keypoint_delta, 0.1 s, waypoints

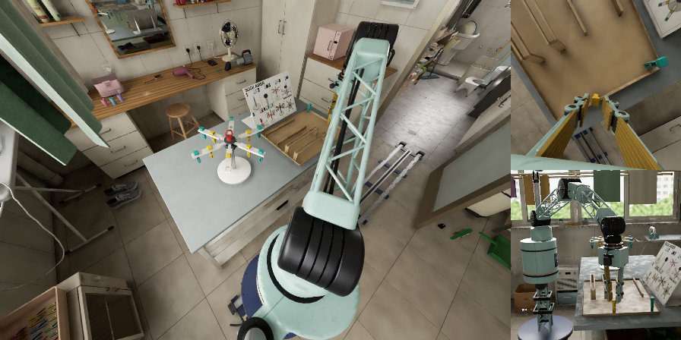R 545 712 1068, 0 100 0, -4 0 100, 34. Base. Camera 1643, 0 79 61, 100 0 0

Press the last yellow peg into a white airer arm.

R500500500499500534502500467 B500499500
